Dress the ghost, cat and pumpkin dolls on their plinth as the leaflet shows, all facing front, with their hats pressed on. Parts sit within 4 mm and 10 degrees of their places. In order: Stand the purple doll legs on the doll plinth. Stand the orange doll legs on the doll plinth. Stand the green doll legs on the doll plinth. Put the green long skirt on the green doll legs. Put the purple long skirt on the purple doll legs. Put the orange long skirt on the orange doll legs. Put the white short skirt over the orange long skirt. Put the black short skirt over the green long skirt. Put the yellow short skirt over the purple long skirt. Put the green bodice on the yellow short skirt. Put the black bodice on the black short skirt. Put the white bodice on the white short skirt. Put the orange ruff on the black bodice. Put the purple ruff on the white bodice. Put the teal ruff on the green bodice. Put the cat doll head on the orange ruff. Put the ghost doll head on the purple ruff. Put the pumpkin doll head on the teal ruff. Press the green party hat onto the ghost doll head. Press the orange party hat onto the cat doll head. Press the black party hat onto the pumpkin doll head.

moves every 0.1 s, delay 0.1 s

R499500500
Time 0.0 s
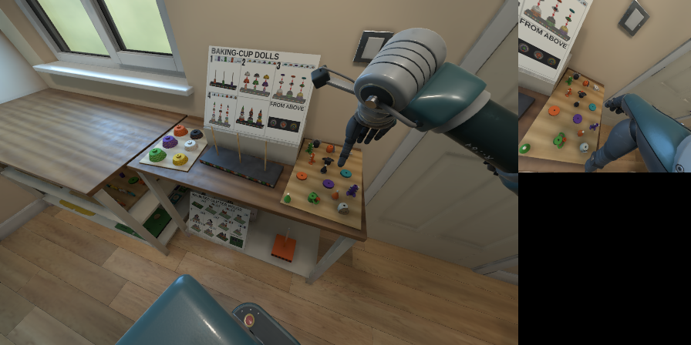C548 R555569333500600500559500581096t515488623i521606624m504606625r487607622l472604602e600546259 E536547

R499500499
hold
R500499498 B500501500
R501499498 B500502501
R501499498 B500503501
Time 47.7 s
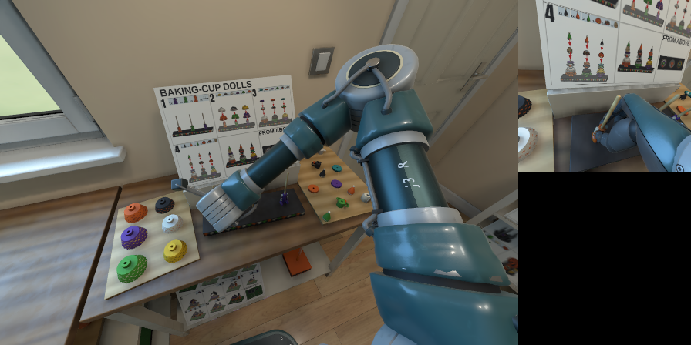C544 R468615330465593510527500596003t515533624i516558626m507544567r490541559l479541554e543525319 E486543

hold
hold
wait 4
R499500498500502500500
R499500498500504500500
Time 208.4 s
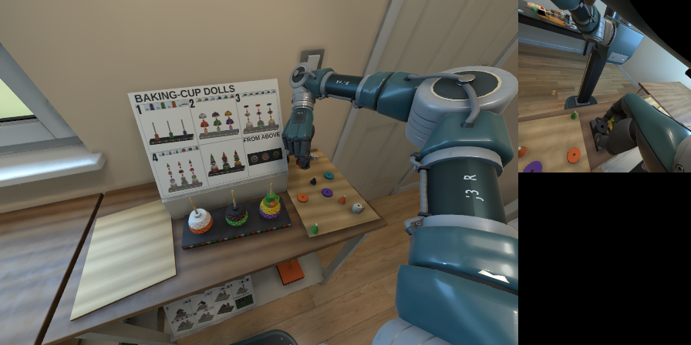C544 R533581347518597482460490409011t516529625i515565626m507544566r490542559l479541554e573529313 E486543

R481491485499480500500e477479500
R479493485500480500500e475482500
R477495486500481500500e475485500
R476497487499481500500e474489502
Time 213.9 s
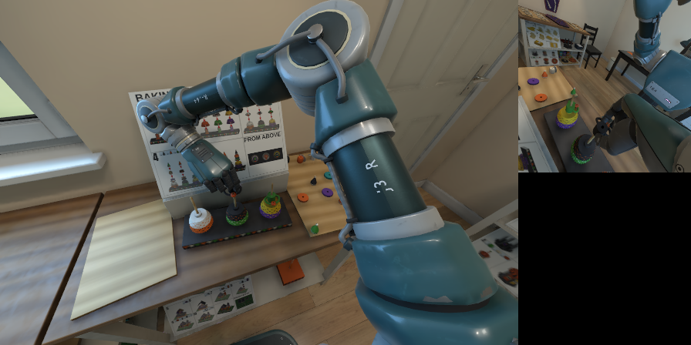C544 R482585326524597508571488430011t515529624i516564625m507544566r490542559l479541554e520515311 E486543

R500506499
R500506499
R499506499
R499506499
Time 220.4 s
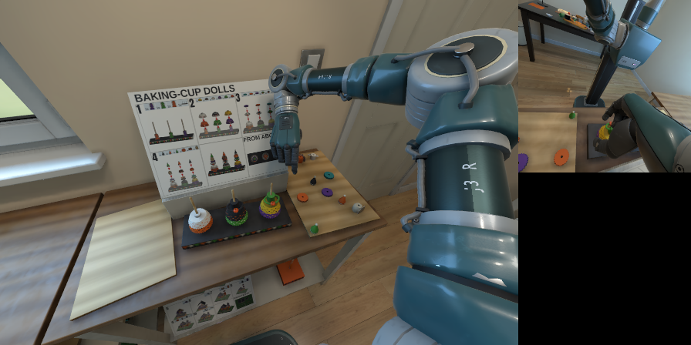C544 R526582344521597488473494404022t515521625i515573626m506544574r490540566l478539560e565520312 E486543

R520503512500519499500e519517499
R519502512500519500500e518516498
R519502512500520500500
R519502512501520500500
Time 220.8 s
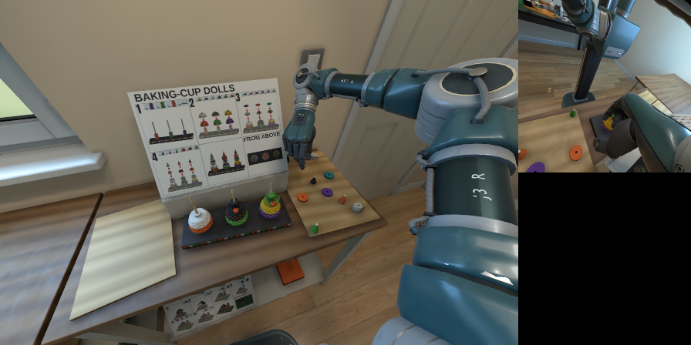C544 R535583349517597482447494416022t515521625i515573626m506544574r490540566l478539560e574527311 E486543

R518502512501519500500e514512497
R518502512500519500500e515515497
R517504512500519500500
R514505513500519500500
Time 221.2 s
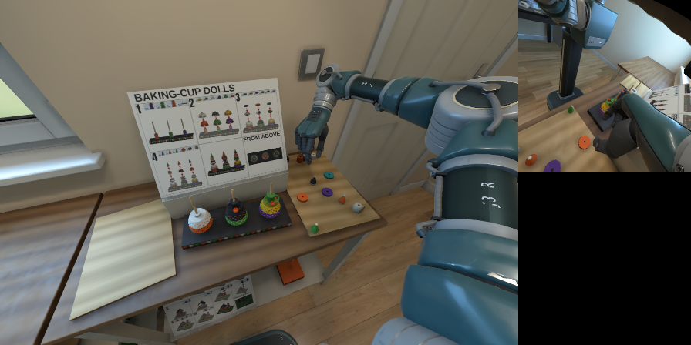C544 R543584355511597478425494435022t515521625i515573626m506544574r490540566l478539560e580532310 E486543

R511505515500519500500
R510505515501519500500
R510506515501519500500e508513499
R510506514500520500500e508513499
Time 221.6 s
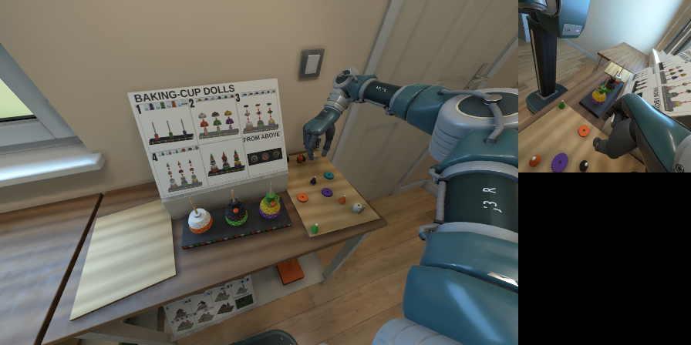C544 R548587362504597476409494459022t515521625i515573626m506544574r490540566l478539560e584535309 E486543

R510506514500520500500e506510498
R510506514501519500500
R510506514501519500500
R510506515500519500500
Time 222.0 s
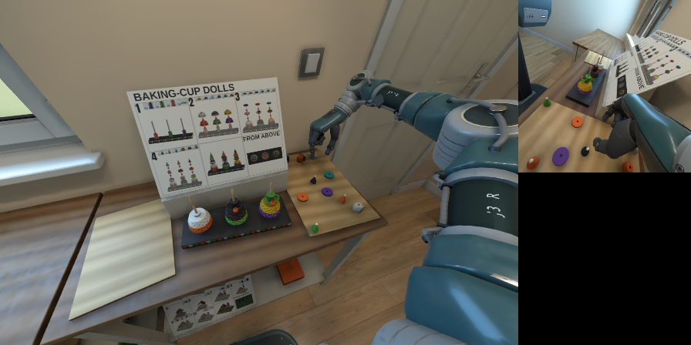C544 R552589368497597475401493486022t515521625i515573626m506544574r490540566l478539560e587539307 E486543

R509507515500519500500e506510498
R508507515500520500500e508510497
R508507515500520500500e507508497
R506508516501519500500
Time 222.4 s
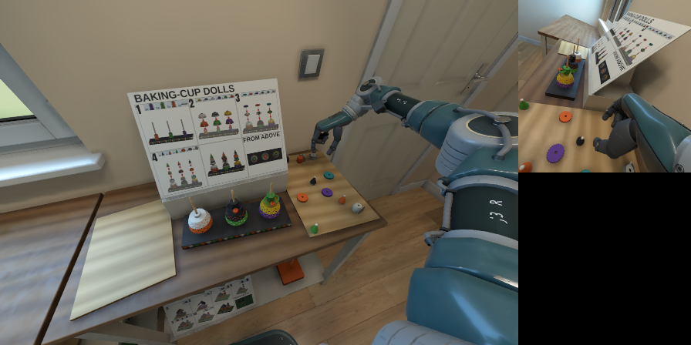C544 R556593376490597476402493516022t515521625i515573626m506544574r490540566l478539560e590543306 E486543

R505509517501519500500
R505509517500519500500
R505509517500520500500
R504509518500520500500
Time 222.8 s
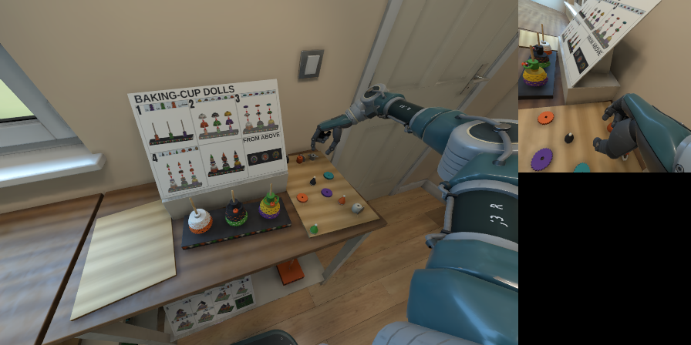C544 R558598384483597480410493543022t515521625i515573626m506544574r490540566l478539560e592545305 E486543

R504509518500519500500
R504509518500519500500
R504509516500518500500
R502505509501512500500
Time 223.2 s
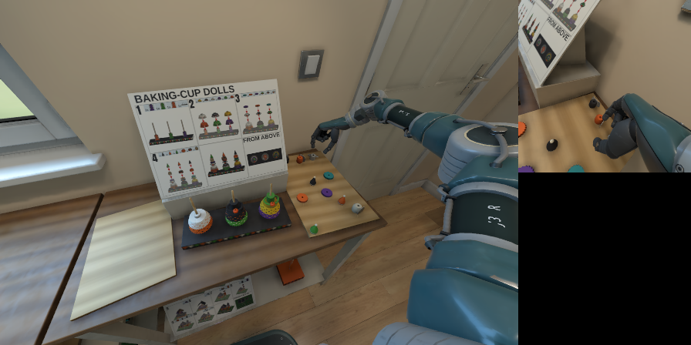C544 R560602392478596485426494567022t515521625i515573626m506544574r490540566l478539560e593546305 E486543

hold
hold
R499499498
hold
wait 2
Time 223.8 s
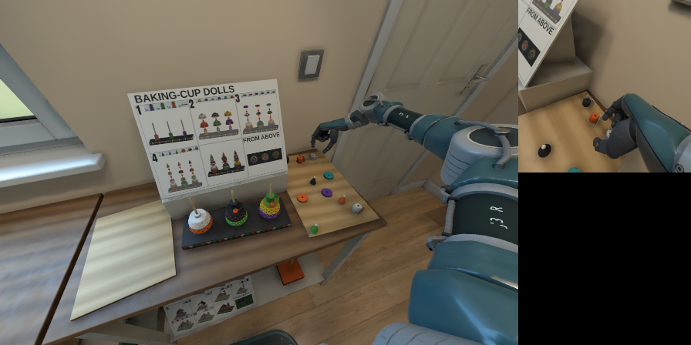C544 R560603394477596487431493572022t515521625i515573626m506544574r490540566l478539560e593547304 E486543

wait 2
R500503506499508500500
R502508514499516500500
R502513517500518500500
R502515516501518500500
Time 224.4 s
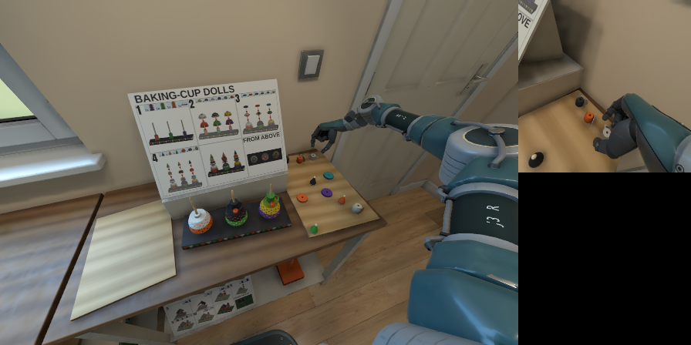C544 R561605399475596490442494581022t515521625i515573626m506544574r490540566l478539560e593547305 E486543

R502514514500516500500
R501512512500514500500
R500513510501512499500
R500514507501510499500
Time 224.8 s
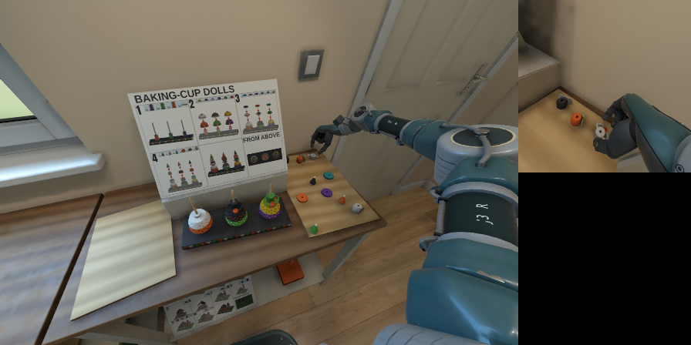C544 R562612405473596495462494592022t515521625i515573626m506544574r490540566l478539560e591548306 E486543

R500515505500508500500
R500514502500506500500
R500510500
R500507498
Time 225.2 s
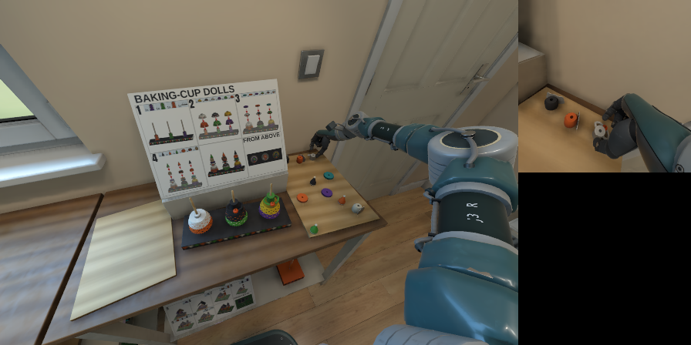C544 R562618408473596498472494596022t515521625i515573626m506544574r490540566l478539560e590549307 E486543

R500503498501501500500
hold
hold
hold
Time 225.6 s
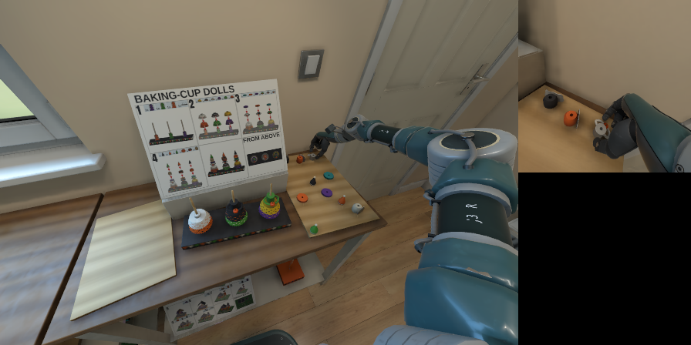C544 R562620408473596499473493596022t515521625i515573626m506544574r490540566l478539560e590550307 E486543

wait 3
R499501500499499499500
R499503501498497498500
R498505502498497498500
R498505502499498498500
R499505500
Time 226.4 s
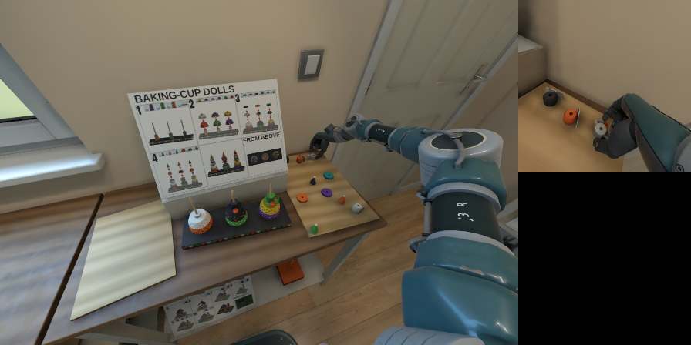C544 R562621409475597496470496595022t515521625i515573626m506544574r490540566l478539560e588552309 E486543

R499504498500499499500
R500502498
R499499499500500500500
hold
